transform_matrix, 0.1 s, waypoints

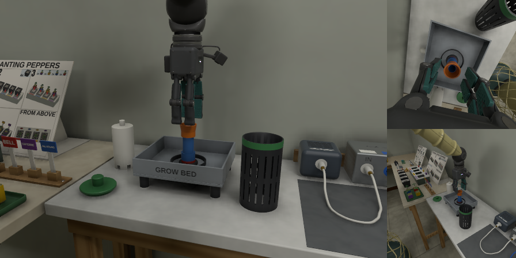R 836 76 957, 1 0 -100, -92 -40 -1, 56. Camera 353 -342 1099, 74 62 -27, 64 -77 0
matrix: 0.400 -0.916 0.005 0.836 -0.916 -0.400 0.002 0.076 0.000 -0.006 -1.000 0.957; gripper: 0.056

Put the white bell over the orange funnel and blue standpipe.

matrix: 0.396 -0.918 0.004 0.822 -0.918 -0.396 0.000 0.124 0.002 -0.003 -1.000 0.980; gripper: 0.063
